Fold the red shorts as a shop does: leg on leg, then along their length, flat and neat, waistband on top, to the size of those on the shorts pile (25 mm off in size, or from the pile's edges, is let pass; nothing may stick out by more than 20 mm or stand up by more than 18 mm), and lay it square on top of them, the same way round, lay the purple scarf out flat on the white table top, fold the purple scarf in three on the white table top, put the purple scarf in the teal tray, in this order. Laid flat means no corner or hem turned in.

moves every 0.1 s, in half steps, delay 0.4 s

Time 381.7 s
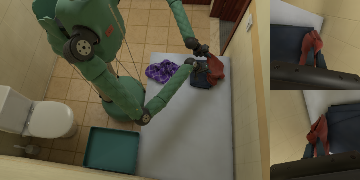C566 R599852427574567500433574508009e473806335 L603852461572567483567426492007e523788586

R461530505499500497500 L463528505499500494500
R463530505498500496500 L462530504
R463532505499500494500 L465530503501500496500e487516494
R462532504 L463532502501498496500
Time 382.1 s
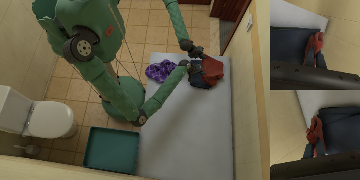C566 R590858428576565500435575508009e466810334 L595858462573566483566425492007e518791588

R465530503501500496500 L466530501499500494500
R469528504501500496500 L468530501499500494500
R476522504501500496500e490508505 L477522502
R483514501 L482514502
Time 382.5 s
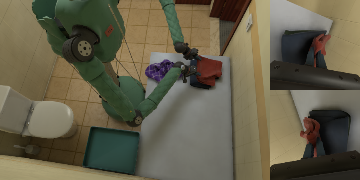C566 R583865430577563499437577507009e459814335 L588865463575563483563423492007e514795589

R491504499 L490504501
hold
L498496499
R498496499
